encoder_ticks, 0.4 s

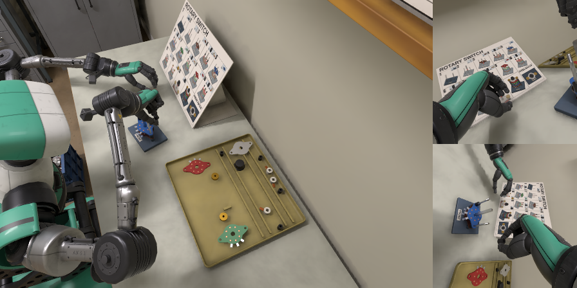R joints 143 39 -77 111 96 -76 4, 520 -18 169, 36 -16 -92, 40 92 0, 1, tips 16 35 124, 16 57 126, 7 45 63, -10 43 56, -22 42 51. L joints 112 97 -79 134 75 -20 35, 569 224 78, 50 -43 -75, -75 22 -63, 20, tips 15 -30 124, 21 -64 125, 4 -65 125, -12 -65 122, -27 -67 109. Torso joints 51. Base. Camera 432 -577 806, 27 51 -82, 89 -45 2
3677,2495,1168,3307,3137,1187,2092,1,16,35,124,16,57,126,7,45,63,-10,43,56,-22,42,51,3327,3155,1151,3568,2897,1818,2443,20,15,-30,124,21,-64,125,4,-65,125,-12,-65,122,-27,-67,109,51,0,0,2048

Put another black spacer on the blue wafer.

3704,2406,1155,3313,3092,1169,2235,0,18,48,120,18,46,121,6,45,63,-10,43,56,-21,41,51,3327,3154,1151,3568,2894,1818,2444,20,15,-29,124,21,-64,125,4,-64,125,-12,-65,122,-27,-67,109,51,0,0,2048
